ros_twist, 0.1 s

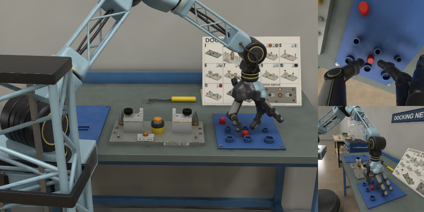R 547 -566 47, 0 0 -100, 48 -87 0, 34, tips 0 -30 176, 30 123 158, 0 28 178, -30 125 157. Base. Camera -911 -463 750, 91 13 -40, 14 -99 -1

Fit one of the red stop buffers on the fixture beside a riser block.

twist: {linear: {x: 0.005, y: 0.006, z: -0.060}, angular: {x: 0.00, y: 0.00, z: 0.00}}
gripper: {position: 0.035}
thumb: {thumb_x: 0.000, thumb_y: 0.000, thumb_z: 0.000}
index: {index_x: 0.000, index_y: 0.000, index_z: 0.000}
middle: {middle_x: 0.000, middle_y: 0.000, middle_z: 0.000}
ring: {ring_x: 0.000, ring_y: 0.000, ring_z: 0.000}
cmd_vel: {linear: {x: 0.000, y: 0.000}, angular: {z: 0.00}}
